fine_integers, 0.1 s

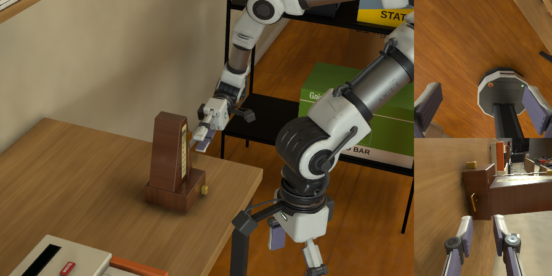R 522 -465 825, 69 68 -22, 21 11 97, 26. L 680 246 1049, 0 0 -100, 0 -100 0, 96. Camera 1130 904 1766, -35 -77 -53, -92 40 2
52164,-46541,82541,9025,19643,16112,2642,67983,24611,104903,-31410,15,32,9600

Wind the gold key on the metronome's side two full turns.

50668,-48035,85595,8958,19689,16171,2642,67986,24685,104895,-31420,12,7,9600
